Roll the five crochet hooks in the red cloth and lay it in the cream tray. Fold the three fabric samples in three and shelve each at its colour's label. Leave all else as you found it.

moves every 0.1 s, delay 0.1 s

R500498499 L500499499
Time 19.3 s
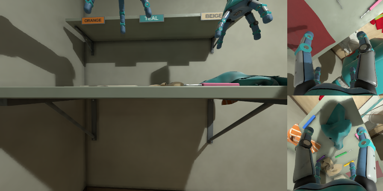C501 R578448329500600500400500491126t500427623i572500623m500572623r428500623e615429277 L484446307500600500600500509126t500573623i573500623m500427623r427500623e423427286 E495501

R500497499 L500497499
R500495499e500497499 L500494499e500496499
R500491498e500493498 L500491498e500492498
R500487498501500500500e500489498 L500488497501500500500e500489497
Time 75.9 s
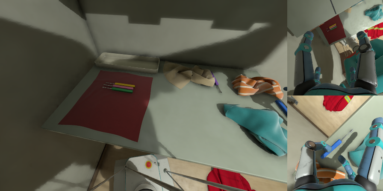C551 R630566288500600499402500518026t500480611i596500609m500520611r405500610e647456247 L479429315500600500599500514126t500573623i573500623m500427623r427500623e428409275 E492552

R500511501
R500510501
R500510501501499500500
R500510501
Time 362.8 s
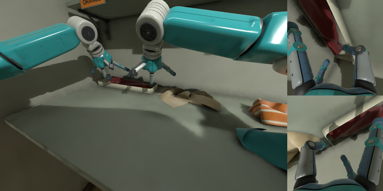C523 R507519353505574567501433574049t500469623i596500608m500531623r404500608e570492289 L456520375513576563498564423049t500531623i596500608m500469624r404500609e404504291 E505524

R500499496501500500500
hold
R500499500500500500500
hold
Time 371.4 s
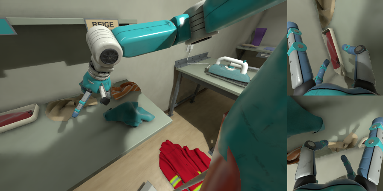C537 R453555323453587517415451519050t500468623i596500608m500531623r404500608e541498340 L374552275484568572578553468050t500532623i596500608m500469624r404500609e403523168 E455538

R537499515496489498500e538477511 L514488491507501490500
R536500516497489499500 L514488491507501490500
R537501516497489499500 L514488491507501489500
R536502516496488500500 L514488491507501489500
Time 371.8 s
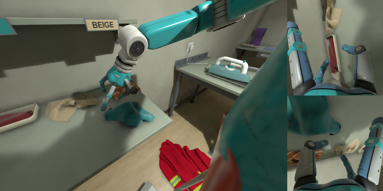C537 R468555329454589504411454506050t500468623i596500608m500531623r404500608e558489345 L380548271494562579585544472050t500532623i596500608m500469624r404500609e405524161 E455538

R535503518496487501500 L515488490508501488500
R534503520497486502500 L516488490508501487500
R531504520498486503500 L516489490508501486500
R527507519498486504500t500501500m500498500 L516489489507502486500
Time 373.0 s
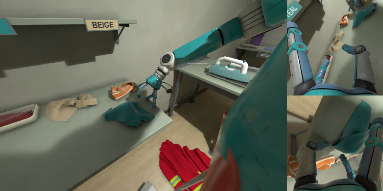C537 R498576348443577472431436466041t500472623i596500609m500527622r404500609e583493339 L399537261525531592596500473050t500532623i596500608m500469624r404500609e416530147 E455538

Rt500499500
L500498500
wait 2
R500498500
R499498500
hold
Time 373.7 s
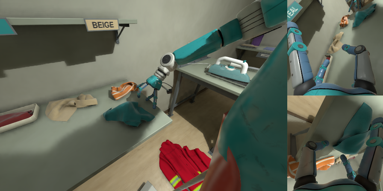C537 R498576348443577472431436466045t500471623i596500608m500529623r404500608e584494338 L399537261525531592596500473050t500532623i596500608m500469624r404500609e416530147 E455538

hold
hold
R503495496501502501500
R505491491501505502500
R509487486502508503500
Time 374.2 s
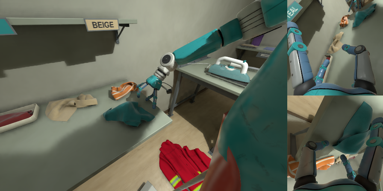C537 R498575347442577473431436466045t500471623i596500608m500529623r404500608e584493338 L399537261525531592596500473050t500532623i596500608m500469624r404500609e416530147 E455538

R511484482503510505500
R512485479503512505500e518475498
R510488478502512506500e508472503
R504491479500510506500e495473509
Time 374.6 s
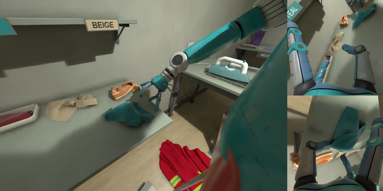C537 R503570340435574485430433474045t500471623i596500608m500529623r404500608e592485337 L399537261525531592596500473050t500532623i596500608m500469624r404500609e416530147 E455538

R504495484500508504500e485475512
R505496488500507504500e485481510
R507498490501507503500e490489506
R506499483500508504500e494498503
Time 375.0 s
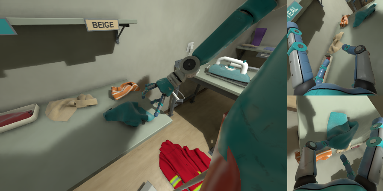C537 R505568334428569495433428483045t500471623i596500608m500529623r404500608e588474341 L399537261525531592596500473050t500532623i596500608m500469624r404500609e416530147 E455538

R505501477500510505500
R503503473500511506500
R502503472499512507500
R501503473499512508500
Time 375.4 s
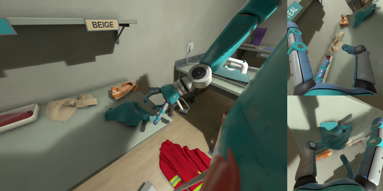C537 R506568325423563505436423492045t500471623i596500608m500529623r404500608e586476342 L399537261525531592596500473050t500532623i596500608m500469624r404500609e416530147 E455538

R500504474499512508500t500502500m500499500
R498507475498512509500t500504499i499500501m500495499r501500501
R497511477497512509500t500501500i501500500m500499500r499500500
R497512483497510508500t500504499i500500501m500494499r500500501
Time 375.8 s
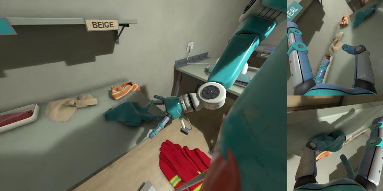C537 R506571314418554519446416505043t500472623i596500608m500528623r404500608e586490339 L399537261525531592596500473050t500532623i596500608m500469624r404500609e416530147 E455538

R497510488498507506500t500500501m500500501
R498506493499504503500
Rt500499500r501500500
Ri501500499m500501500r498500498
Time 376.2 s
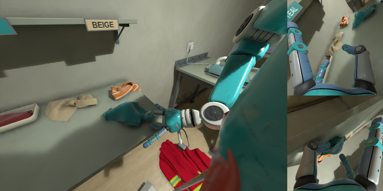C537 R505576309416547526455412513039t500474623i596500609m500526623r405500610e585501334 L399537261525531592596500473050t500532623i596500608m500469624r404500609e416530147 E455538

hold
hold
R499498500
R497498500500501501500
R494499500
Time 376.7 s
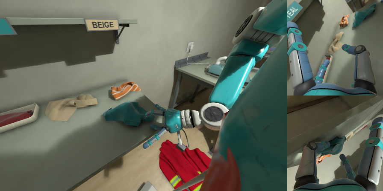C537 R505576309416547527455412514040t500473623i597500608m500526623r405500610e585501334 L399537261525531592596500473050t500532623i596500608m500469624r404500609e416530147 E455538

R493499500500501500500
R492498501
R492498500500501500500
R493498501500502500500
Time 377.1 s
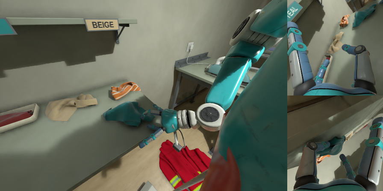C537 R502576309416547528455412514040t500473623i597500608m500526623r405500610e583503334 L399537261525531592596500473050t500532623i596500608m500469624r404500609e416530147 E455538

R493498502
R492498502
R492498503
R493498503
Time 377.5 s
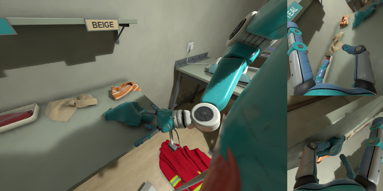C537 R498576310417547529456412515040t500473623i597500608m500526623r405500610e581504335 L399537261525531592596500473050t500532623i596500608m500469624r404500609e416530147 E455538

R493499503
R493499503
R493498503e492499503
R493498504
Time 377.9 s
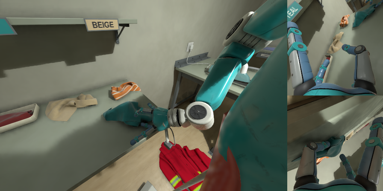C537 R495576311417547529456412515040t500473623i597500608m500526623r405500610e578504335 L399537261525531592596500473050t500532623i596500608m500469624r404500609e416530147 E455538

R493498505
R494498504
R496497502
R498498501
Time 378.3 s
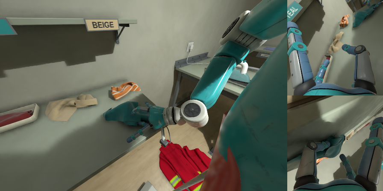C537 R492576313417547529456412515040t500473623i597500608m500526623r405500610e576504336 L399537261525531592596500473050t500532623i596500608m500469624r404500609e416530147 E455538

hold
hold
Rt500501500m500498500r499500499
Rt500504499i499500501m500494498
R501498500t500500501m500499500
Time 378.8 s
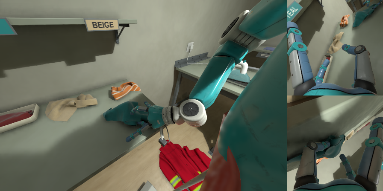C537 R491575313417547529456412515039t500474623i597500608m500526623r405500610e575504336 L399537261525531592596500473050t500532623i596500608m500469624r404500609e416530147 E455538

Rt500505498m500491497
Rt500499501m500501501
R501498500t500504500m500497501
R501497500t500506498i499500501m500492497r499500499
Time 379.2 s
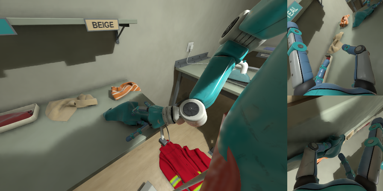C537 R491575313417547529456412515031t500476622i596500609m500521622r406500610e576503336 L399537261525531592596500473050t500532623i596500608m500469624r404500609e416530147 E455538

R502497499t500500501i500500499m500500501
R502498499t500505501i501500499m500496501r498500498
R502499499t500507501i501500499m500499502
R502500499t500506500m500495500
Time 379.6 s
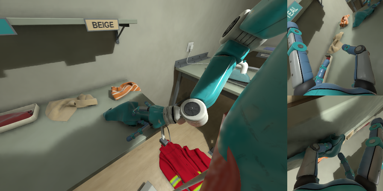C537 R492575313417547529456412515025t500480623i596500609m500519623r406500611e576503336 L399537261525531592596500473050t500532623i596500608m500469624r404500609e416530147 E455538

R502500500t500506500m500494500
R502501500t500505500m500495500
Rt500505500m500495500
R501499499t500505498m500493497
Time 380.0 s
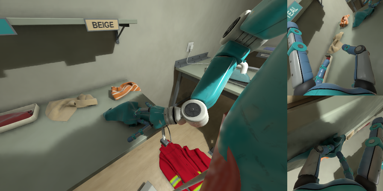C537 R493576313417547529456412515012t500488623i596500608m500513623r406500611e576503336 L399537261525531592596500473050t500532623i596500608m500469624r404500609e416530147 E455538

Rt500501500m500499500
Rt500506497i499500501m500491496r498500498
Rt500512493i495500504m500483489r501500500
Rt500503501i501500500m500497501r497500498
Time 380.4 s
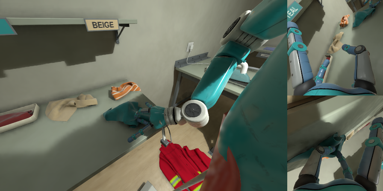C537 R493576313417547529456412515001t500493622i596500609m500507621r406500611e577504336 L399537261525531592596500473050t500532623i596500608m500469624r404500609e416530147 E455538

Rt500498501i501500499m500503501
Rt500508496i501500500m500488493r497500497
Rt500520485i496500504m500472477r501500500
Rt500526479m500465467r504500503
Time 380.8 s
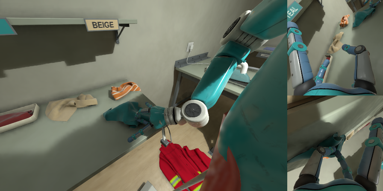C537 R493576313417547529456412515000t500494622i596500609m500506621r407500611e577504336 L399537261525531592596500473050t500532623i596500608m500469624r404500609e416530147 E455538

Ri493500505m500467468r505500504
Ri493500505m500468469r503500502
Rr502500501
Ri494500504r502500501
